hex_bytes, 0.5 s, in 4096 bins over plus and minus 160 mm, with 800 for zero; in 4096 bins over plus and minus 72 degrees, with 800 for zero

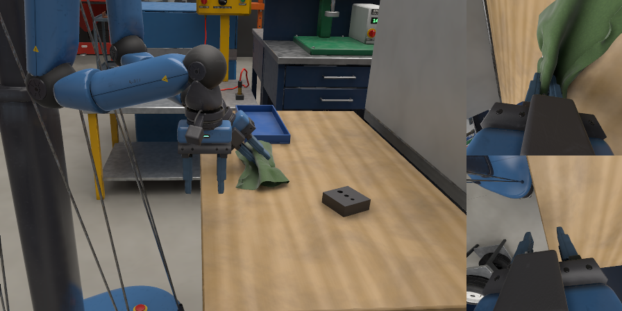R -45 381 766, 0 100 0, 100 0 6, 50. L 80 435 1034, 71 70 3, -70 71 -4, 18. Base. Camera 460, 1 38 92, 100 -2 0

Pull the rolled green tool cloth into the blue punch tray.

80080080080080080077F8068007DC86F80380AE4E800800800
